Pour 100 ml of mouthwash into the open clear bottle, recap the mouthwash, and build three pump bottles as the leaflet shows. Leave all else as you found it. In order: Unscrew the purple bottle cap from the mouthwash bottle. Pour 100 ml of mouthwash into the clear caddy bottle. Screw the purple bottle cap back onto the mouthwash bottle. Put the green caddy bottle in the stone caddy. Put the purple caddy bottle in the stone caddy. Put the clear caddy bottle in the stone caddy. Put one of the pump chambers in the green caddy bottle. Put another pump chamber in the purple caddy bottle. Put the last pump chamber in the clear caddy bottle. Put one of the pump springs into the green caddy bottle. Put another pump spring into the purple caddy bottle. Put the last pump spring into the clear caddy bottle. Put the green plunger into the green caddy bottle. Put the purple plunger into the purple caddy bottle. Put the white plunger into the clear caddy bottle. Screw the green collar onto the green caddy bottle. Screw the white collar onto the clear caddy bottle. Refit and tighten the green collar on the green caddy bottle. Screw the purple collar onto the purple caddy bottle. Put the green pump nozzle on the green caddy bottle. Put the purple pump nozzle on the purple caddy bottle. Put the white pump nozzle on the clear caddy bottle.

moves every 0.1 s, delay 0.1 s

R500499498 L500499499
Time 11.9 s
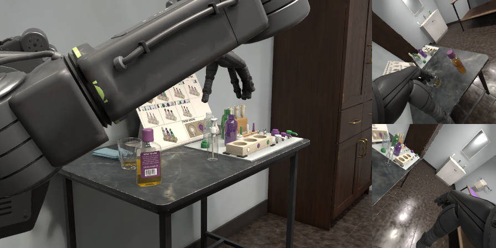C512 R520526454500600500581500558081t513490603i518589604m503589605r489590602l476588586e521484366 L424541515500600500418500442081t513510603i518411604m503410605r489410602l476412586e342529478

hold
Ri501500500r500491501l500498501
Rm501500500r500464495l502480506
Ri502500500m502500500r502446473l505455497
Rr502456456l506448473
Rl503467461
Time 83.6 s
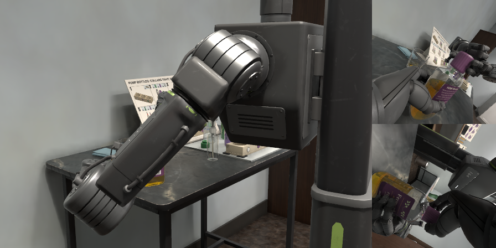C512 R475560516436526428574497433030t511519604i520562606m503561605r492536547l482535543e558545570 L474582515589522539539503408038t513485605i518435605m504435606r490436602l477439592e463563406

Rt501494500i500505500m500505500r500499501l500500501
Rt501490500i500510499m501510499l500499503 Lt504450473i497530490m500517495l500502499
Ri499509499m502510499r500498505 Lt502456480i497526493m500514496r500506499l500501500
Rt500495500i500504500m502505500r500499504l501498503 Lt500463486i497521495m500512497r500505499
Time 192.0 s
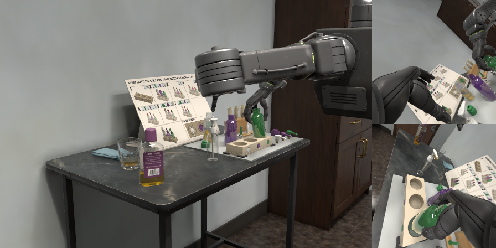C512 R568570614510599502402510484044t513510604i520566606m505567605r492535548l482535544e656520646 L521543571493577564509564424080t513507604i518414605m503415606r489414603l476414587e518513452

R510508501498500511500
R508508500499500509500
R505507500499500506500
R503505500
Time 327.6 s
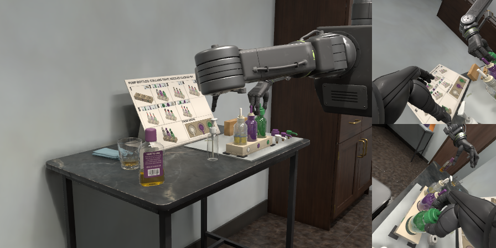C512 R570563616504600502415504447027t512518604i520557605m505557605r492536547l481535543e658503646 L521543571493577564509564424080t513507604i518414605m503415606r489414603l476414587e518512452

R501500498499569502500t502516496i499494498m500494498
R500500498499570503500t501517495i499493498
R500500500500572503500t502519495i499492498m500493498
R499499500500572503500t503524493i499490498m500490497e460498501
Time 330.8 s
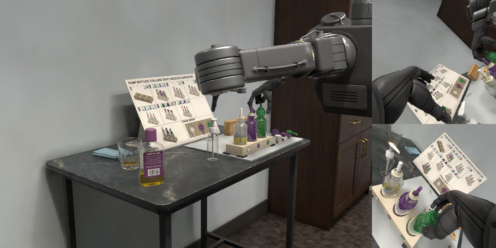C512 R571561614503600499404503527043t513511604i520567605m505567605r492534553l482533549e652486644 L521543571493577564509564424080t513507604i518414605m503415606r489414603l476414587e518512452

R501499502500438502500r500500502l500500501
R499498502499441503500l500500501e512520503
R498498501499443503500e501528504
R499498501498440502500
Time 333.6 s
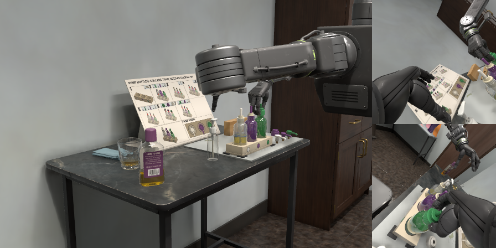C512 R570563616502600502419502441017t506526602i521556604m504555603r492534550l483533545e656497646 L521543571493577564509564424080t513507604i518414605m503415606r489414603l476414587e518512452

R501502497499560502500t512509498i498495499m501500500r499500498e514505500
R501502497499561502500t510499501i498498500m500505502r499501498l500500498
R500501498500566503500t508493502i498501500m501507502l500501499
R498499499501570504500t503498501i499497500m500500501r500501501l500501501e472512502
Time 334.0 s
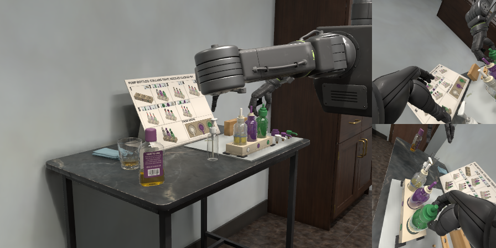C512 R571564615504600500400504503019t511525603i520556605m505559605r491535547l482534543e658499646 L521543572493577564509564424080t513507604i518414605m503415606r489414603l476414587e518512452

R498497499501572504500t502504500i500496500m500496500e455500500
R498497499501573503500t501514497i499491499m500491498e436481494
R498498498501573502500t504524492i498487496m500488496e416449479
R499498499502573501500t507519494i498490497m500493497r500500499e408427462
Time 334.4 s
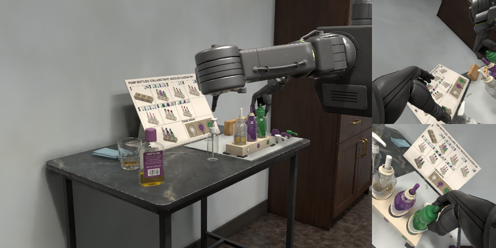C512 R571564615501600497432503573011t506529602i520554605m505551603r491535549l482534544e642495645 L521543572493577564509564424080t513507604i518414605m503415606r489414603l476414587e518512452

R500497500503574500500t508511497i499491497m500497499l500501499e410425448
R500496500504569500500t509502500i500492498m500502501r500501498e424441445
R500496499504550500500t508496502i500494499m500503502e449465459
R499497499503528500500t508495503e472483475
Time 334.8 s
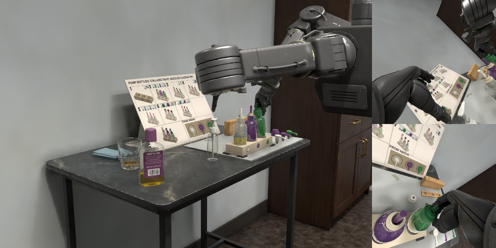C512 R571564616499600499499501600000t505538600i520551605m505549603r491536547l482535543e618475630 L521543571493577564509564424080t513507604i518414605m503415606r489414603l476414587e518512452

Rt508493504r500499501l500499501
R498499499i500498500m500501501r500499502
Rt507493503r500499503l500499502
Rr500499503l500499502
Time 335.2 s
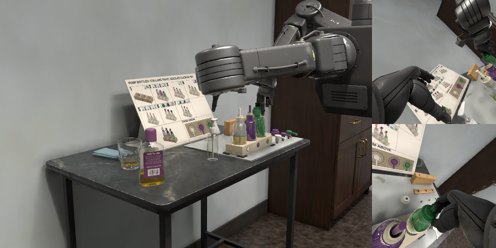C512 R571564616500600500509500600004t506535602i520551605m505551604r492535549l482534544e616473627 L521543571493577564509564424080t513507604i518414605m503415606r489414603l476414587e518512452

hold
R498496498t503498501i500499500r500500501
R499492498t500501500i500501500r500500498l500501499e500492495
R499490498500496500500t500499500m500501500r500500498e501485492
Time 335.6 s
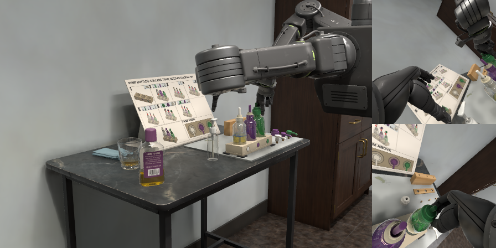C512 R571563616500600500509500600005t506534602i520552606m505551604r492535551l482534546e616472627 L521543571493577564509564424080t513507604i518414605m503415606r489414603l476414587e518512452

R499492498500489500500t501498500i500501500m500502500e502480489
R499494499500474500500t501497500i500500499m500503500r500501500e510480493
R500496499500454500500t502496500i500501499m500504500e525486505
R500498499500439500500t505487502i499507499m500509501r500500502l500500501e547505528
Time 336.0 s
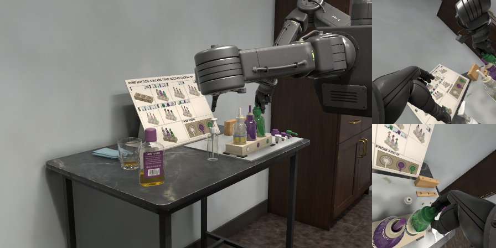C512 R570561615500600500486500599013t504530602i520556606m505554604r492535549l482534545e619467625 L521543571493577564509564424080t513507604i518414605m503415606r489414603l476414587e518512452

R501499498500430500500t509479502i499513499m500514501e568529546
R501499498500427500500t512478502i499513499m500510501l501498503e582548551
R502499500500427501500t508485501i500508499m500506500r500500502l501498503e586557544
R503499501501427501500t501497500i500501500l500499503e580555531
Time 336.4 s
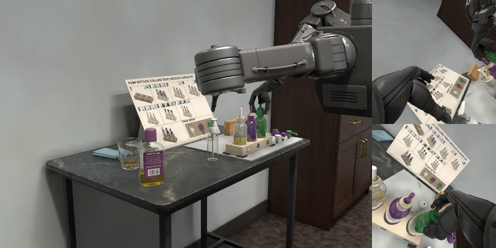C512 R570561614502600499420502559048t514508604i519570605m505567606r492535552l482533547e641477640 L521543571493577564509564424080t513507604i518414605m503415606r489414603l476414587e518512452

R503500501500428501500t498503500i500498500r500500502e563542518
R502500501500432502500t498504500i500497501r500500502l500500501
R500498502499439503500t499503500l501500501e520508502
R498497502499445503500e510517504
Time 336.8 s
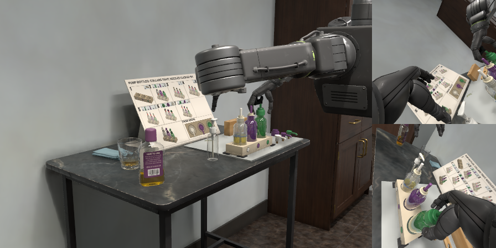C512 R571562615503600501401503487044t513511604i520567605m505567605r492535554l482533549e656487644 L521543571493577564509564424080t513507604i518414605m503415606r489414603l476414587e518512452

R498497501499444502500r500500501e502535507
R499498500498438502500
R501499498497431501500r500499501
R501498497497427501500
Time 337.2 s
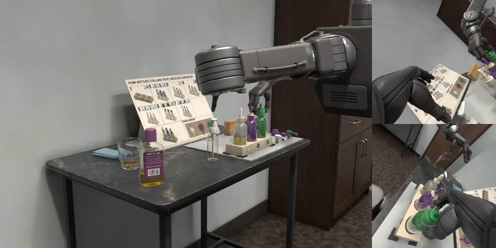C512 R571562616502600503429503429043t513511604i520567606m505567605r492534555l482533550e655497646 L521543571493577564509564424080t513507604i518414605m503415606r489414603l476414587e518512452

R500498496497439501500
R500498497497461501500
hold
hold
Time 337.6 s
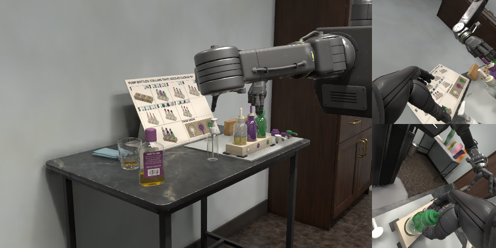C512 R570561615500600500475500403043t513511604i520567606m505567605r492534555l482533550e646503646 L521543571493577564509564424080t513507604i518414605m503415606r489414603l476414587e518512452

hold
R501499499
Rt500503501i500496500m500497500
R501499499t500509501i500495500m500491500
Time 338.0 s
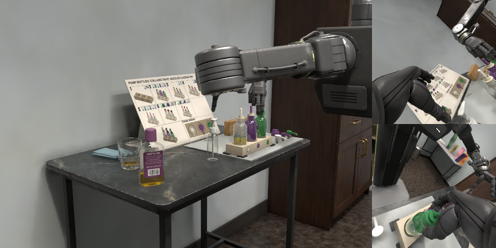C512 R570561615500600500476500403042t513512604i520566606m505567605r492534555l482533550e645503646 L521543571493577564509564424080t513507604i518414605m503415606r489414603l476414587e518512452

Rt500505500i500495500m500495500
R502499500t500505500i500494500m500495500
Rt500502499i500498499
R501500500t502524493i499488497m500488496r500500499l500500499
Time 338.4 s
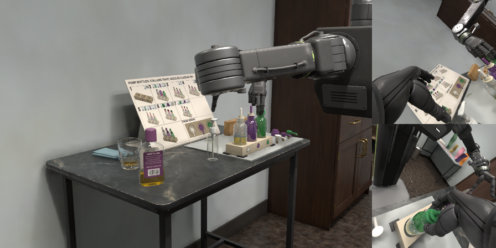C512 R571561615500600500476500403030t513518605i520560606m505560605r492534555l482533550e645503646 L521543571493577564509564424080t513507604i518414605m503415606r489414603l476414587e518512452

R501502499t505542479i498479492m499479490r500500497l500500498
R501504499t508549468i497473489m499474486
R501505499500502500500t507547470l501500498
R501505500500511500500i495473489m500474487r500500498l501500498e505497500
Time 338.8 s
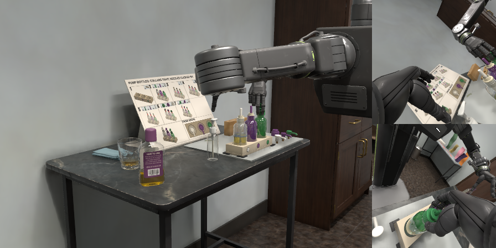C512 R571561615500600500476500403023t512523604i525558605m504559604r492534553l482533548e645503646 L521543571493577564509564424080t513507604i518414605m503415606r489414603l476414587e518512452

R501505500500523500500t506541477i492477492m500478490r500500498
R501505500500539500500t506535483i493482494m500481493r500500498l500500498
R501505500500552500500t508529489i495486496m501485495r500500498l500500498
R501505500500560500500t510521493i498490497m502489496r500500498e529481498
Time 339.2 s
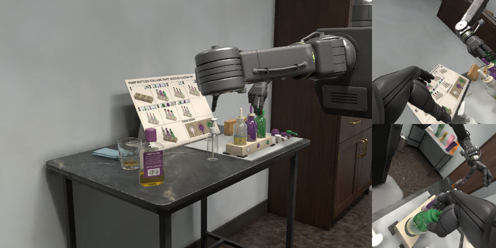C512 R571562615500600501444501417024t506522603i521557605m504559605r492534550l483533545e652500646 L521543571493577564509564424080t513507604i518414605m503415606r489414603l476414587e518513452

R501504500500562501500t513513497i498495499m501493498r500500498l500500498e524478497
R501505499499561501500t513509499i498499500m500495499r500501498e518490498
R501504499499561502500t509506499l500501499e514506500
R501502499499562502500t505510498i499495499m500495499
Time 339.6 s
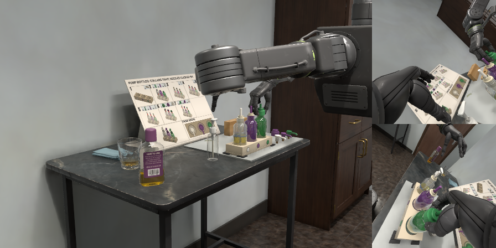C512 R571563615502600501405503470026t512520604i520559605m505558604r492534548l482533543e659496646 L521543571493577564509564424080t513507604i518414605m503415606r489414603l476414587e518512452

R500501499500564503500t506521494i499491498m500492498r499501500l500501500
R499500500500566503500t507532487i498484495m499484494l500501500e474509502
R499500500501567503500t507542478i497479493m498478491r499501500e458499501
R499500500501567502500t507540479r500501499e440482495
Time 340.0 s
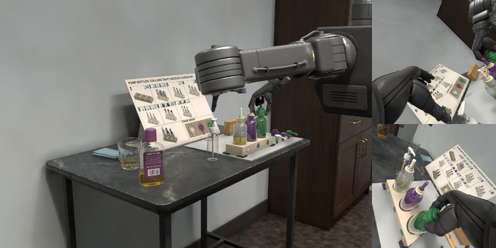C512 R571563615502600499408502539025t516521604i519558605m504558604r491535548l482534543e654499646 L521543571493577564509564424080t513507604i518414605m503415606r489414603l476414587e518512452

R499500499501567502500t504539480m500480492e427462486
R500500500502566501500t499535483i499480493m503483493e418440471
R501500501502566500500t496528488i500485495m504487495l500501499e416432457
R502500502502567499500t495523492i501488497m503489497e423438449
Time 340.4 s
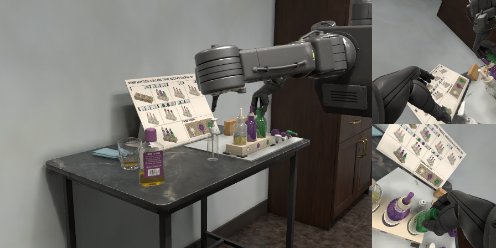C512 R570563615500600498457502590024t516522604i518558605m504558605r491536547l482535543e631484639 L521543571493577564509564424080t513507604i518414605m503415606r489414603l476414587e518512452

R503500502502566499500t497517495i500491498m502491498e433451446
R503500501502551499500t500513497i500494499m500493498e452469457
R503501500502531500500t503510498i499496499m499493498
R502501500t506509499i499498500m499494499
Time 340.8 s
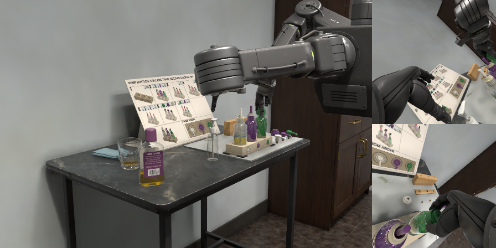C512 R570563615500600500514500599026t509520604i520557605m506560605r491536547l482535542e614471626 L520543571493577564510564424080t513507604i518414605m503415606r489414603l476414587e518512452

Rt506512497i499497499m499492498
Rt506519495i499494499m499489497l500499501
Rt506529489i498488496m499484494r500500501
Rt507536483i498483494m499479491
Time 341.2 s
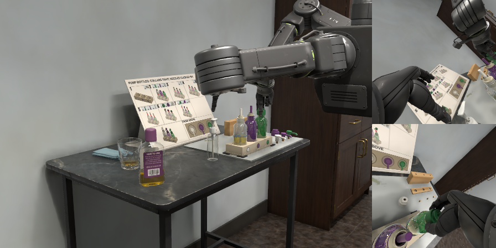C512 R571563615500600500518500598026t511521604i520558605m505560605r491536547l482535543e613471624 L521543571493577564509564424080t513507604i518414605m503415606r489414603l476414587e518512452

R502499500t504523493i499489497m500487496r500501500
R502495500t500503500i500499500m500498500r500500499e500494496
R502493500500498500500t500498500i500501500m500501500l500501499e501488492
R501494500500493500500t499498500i499502500m500502500e501485490
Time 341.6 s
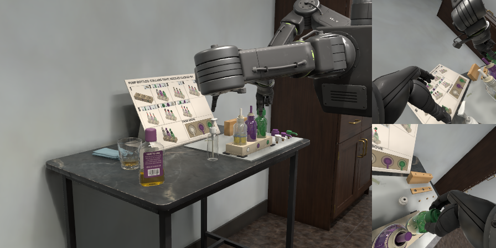C512 R571562615500600500518500598028t512519605i520558605m505561606r492536547l481535543e613469623 L521543571493577564509564424080t513507604i518414605m503415606r489414603l476414587e518512452

R501496500500481500500t500498500i500503500m500502500e507486495
R501498500500464500500t500498500i500503500m500503500e518490506
R501499500500448500500t500494500i500507500m500506500r500499502l501499502
R502500499499438499500t501494500m500504500r500499503l500499502e548509532
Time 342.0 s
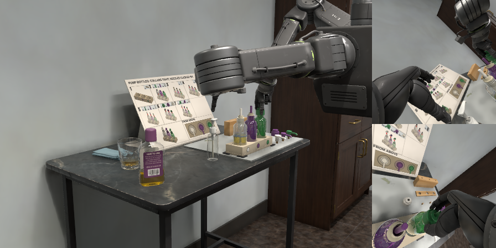C512 R570561615500600500486500599035t511516604i520563605m506565605r492536547l481535543e618466624 L521543571493577564509564424080t513507604i518414605m503415606r489414603l476414587e518512452

R502499499499434500500r500499506l501498505e565529546
R502499499500433500500t501498500r500499505l500499502e578547552
R502499500500433501500r500500503l501498503e583557547
R502499501500432502500r500500502l501499502e579559534
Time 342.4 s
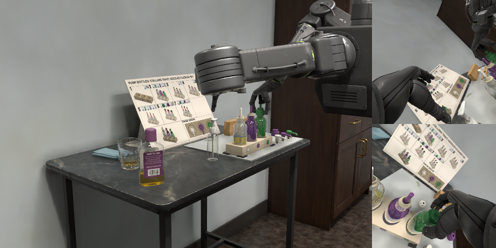C512 R570562615502600499423502564043t512512605i520567605m506567606r492534553l482533547e639476639 L521543571493577564509564424080t513507604i518414605m503415606r489414603l476414587e518512452

R502499502500433502500r500500502e569552522
R502500502500435502500l500500502e551539512
R501499502500437502500
R500498502499440503500e515518503
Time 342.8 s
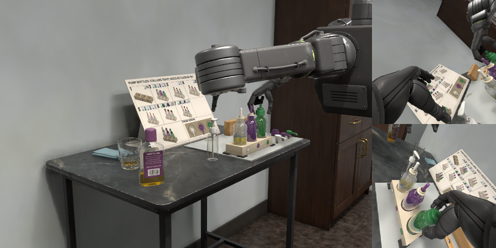C512 R571562615503600501400504495043t512511605i520567605m506567606r492534555l482532549e657489645 L521543571493577564509564424080t513507604i518414605m503415606r489414603l476414587e518512452

R498497501499442503500e506528505
R498498500498441502500
R500498500498437502500
R501499499497434501500
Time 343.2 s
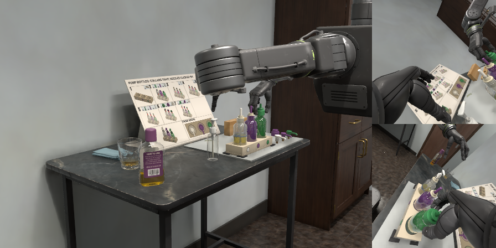C512 R571562615502600502424503436043t512511605i520567605m506567606r492534555l482532549e656498646 L521543571493577564509564424080t513507604i518414605m503415606r489414603l476414587e518512452

R501498498497433501500e458516500
R500498497497447501500
R500498497498467501500
hold
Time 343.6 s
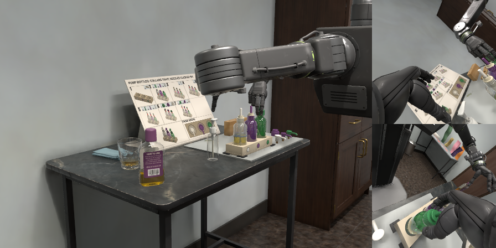C512 R571561615500600500475500403043t512511605i520567605m506567605r492534555l482532549e646502646 L521543571493577564509564424080t513507604i518414605m503415606r489414603l476414587e518512452

hold
hold
hold
R500499500
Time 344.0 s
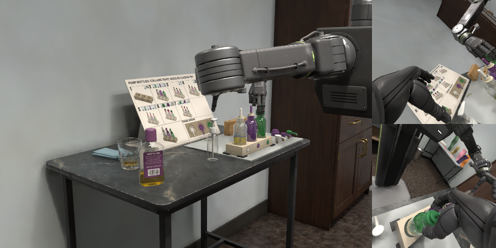C512 R571561615500600500479500402043t512511605i520567605m506567605r492534555l482532549e645502646 L521543571493577564509564424080t513507604i518414605m503415606r489414603l476414587e518512452

R499498499500502500500
R499497499500511500500
R500498499501523500500e515493501
R501499500501541500500
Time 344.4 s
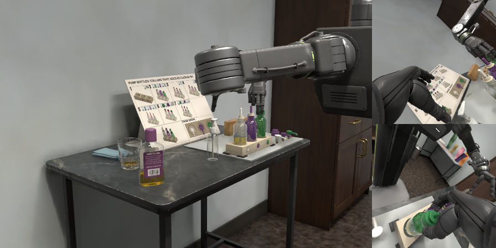C512 R570561615500600500470500405043t512511605i520567605m506567605r492534555l482532549e646501646 L521543571493577564509564424080t513507604i518414605m503415606r489414603l476414587e518512452

R501499501501555500500e535484500
R501499500500561501500e533478498
R501499499500562502500
R501498498499560502500e519485497
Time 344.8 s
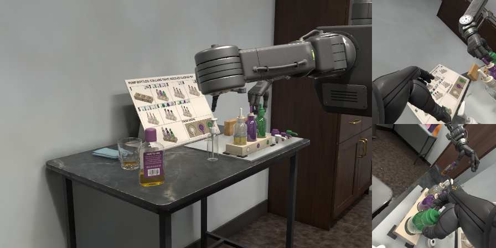C512 R570561615502600502419503441043t512511605i520567605m506567606r492534555l482532549e656495646 L521543571493577564509564424080t513507604i518414605m503415606r489414603l476414587e518512452

R501498497499559502500
R500498498499560502500
R499497499500564503500
R498497500501568503500
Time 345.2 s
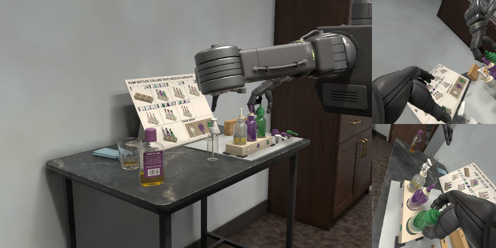C512 R571562615503600500400503503043t512511605i520567605m506567606r492534555l482532549e658495645 L521543571493577564509564424080t513507604i518414605m503415606r489414603l476414587e518512452

R497497501501571503500e456501500
R498497501502566503500e445487495
R499497500502546503500
hold
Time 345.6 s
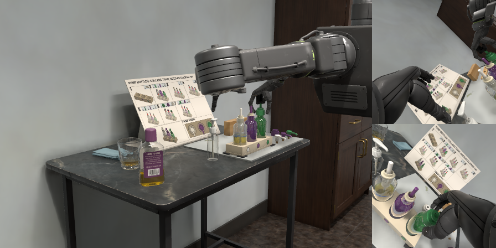C512 R570561615500600499426501567043t512511605i520567605m506567606r492534555l482532549e645493645 L521543571493577564509564424080t513507604i518414605m503415606r489414603l476414587e518512452

hold
R502499501
hold
hold
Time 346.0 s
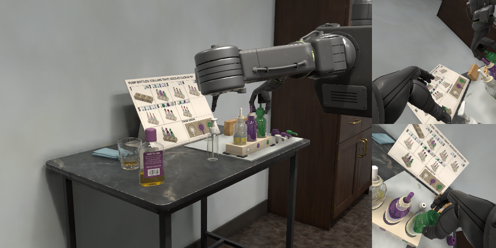C512 R570561615500600500432500573043t512511605i520567605m506567605r492534555l482532549e642492644 L521543571493577564509564424080t513507604i518414605m503415606r489414603l476414587e518512452

hold
Rt500504500i500496500m500496500e497492498
Rt500505500i500495500m500495500
Rt500505500m500494500
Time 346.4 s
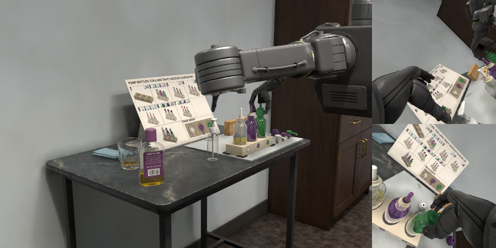C512 R570561615500600500432500573037t513514605i520564605m506564606r492534555l482532549e642491644 L521543571493577564509564424080t513507604i518414605m503415606r489414603l476414587e518512452

Rt500505500i500495500m500494500
Rt500504500i500496500
R501500500t500501500i500501500m500499500
R501501500t502520495i499492498m499490496r500500499l500501499
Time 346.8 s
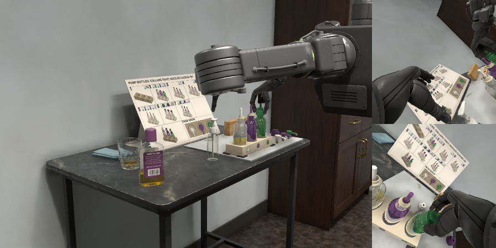C512 R570561615500600500432500573030t513517605i520560605m506560606r492534555l482532549e641490644 L521543571493577564509564424080t513507604i518414605m503415606r489414603l476414587e518512452

R501502499500499499500t504536485i498484495m499482492r500500497l500501498
R501502499500489499500t505541479i498479493m499478489l501500498
R501502499500477500500t504537482i498482494m500480491l501500498e519500502
R501501500500459500500t503531487i498483495m500481493r500500498l501500498
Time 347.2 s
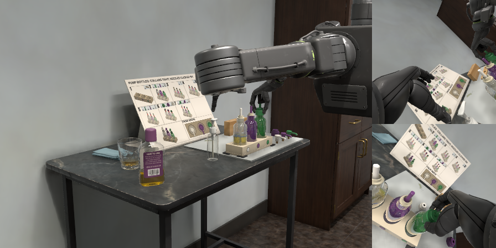C512 R570561615501600500425500566025t514521604i521558605m505559605r492534552l483533547e643490644 L521543571493577564509564424080t513507604i518414605m503415606r489414603l476414587e518512452

R502501500500445500500t501528489i498486496m499484494r500500498
R502502500499436499500t498523492i498488497m499487496r500500498l500500498e542507502
R502502499499433500500t493517495i499492499m499491498r500500498l500500498
R501501500499436501500t491511497i500495499m501495499r500500498e518503500
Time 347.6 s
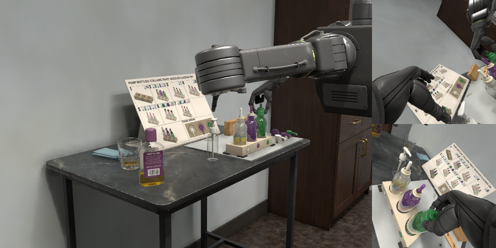C512 R571562615503600501400503508023t517522604i520557605m505558605r492534550l483533545e656491645 L521543571493577564509564424080t513507604i518414605m503415606r489414603l476414587e518512452

R499499501499439502500t493505499i500498500m501496499r500500498l500501498e508513502
R499499501499440502500t495503499i500499500m501496499r500501498l500501499e501528505
R499499500498436502500t498503499i500501500m500496499r500501499
R500499499497432502500m500497499r500501501l500500501
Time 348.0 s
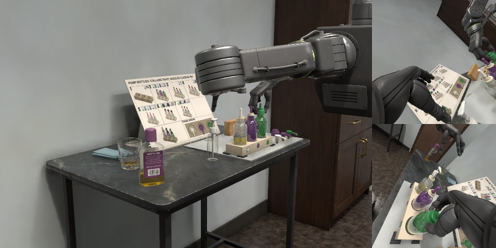C512 R571561615503600503417504445027t512519604i520557605m505559606r492535548l482534543e657496646 L521543571493577564509564424080t513507604i518414605m503415606r489414603l476414587e518512452

R500499498497429501500t499507499i499499500m500494498
R500498497496436501500t503513497i499495499m500493497e459512499
R500497497497456501500t503521494i499491498m500489496
Rt503522493m500488495r499501499l500501499
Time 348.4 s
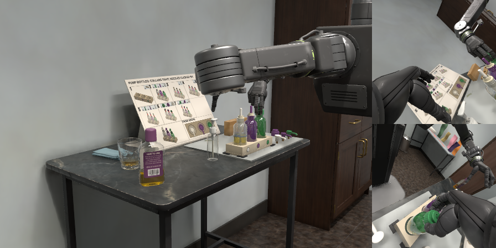C512 R570561615501600501471501404025t513520604i520557605m505559605r492535549l482534544e646502646 L521543571493577564509564424080t513507604i518414605m503415606r489414603l476414587e518512452

Rm499487496
Rt501519495i499494498m499488496r500501498
R501500499500499500500t500512497i499496499m500491497
R501500499t499509498i499498499m500492497r500500499l500500499
